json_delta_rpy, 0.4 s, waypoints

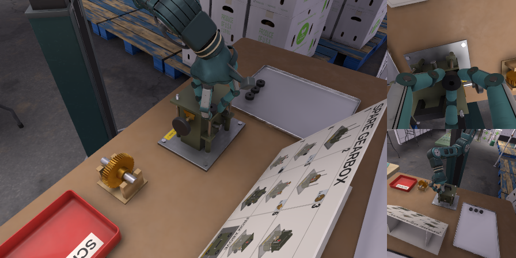R 256 -431 164, 0 0 -100, -100 0 0, 24, tips 0 -21 151, 17 10 151, -17 10 151. Base. Camera 120 -893 571, 14 69 -70, 98 -19 1

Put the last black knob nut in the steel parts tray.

{"arm": {"position": {"x": -0.7, "y": -0.5, "z": 6.3}, "rotation": {"roll": 0.0, "pitch": -0.1, "yaw": 14.1}, "grip": 0.06, "thumb": {"thumb_x": 0.0, "thumb_y": 24.0, "thumb_z": -13.2}, "index": {"index_x": -27.9, "index_y": -15.8, "index_z": -19.3}, "middle": {"middle_x": 28.6, "middle_y": -16.2, "middle_z": -20.2}}, "base": {"forward": 0.2, "left": 0.0, "turn_left": 0.0}}
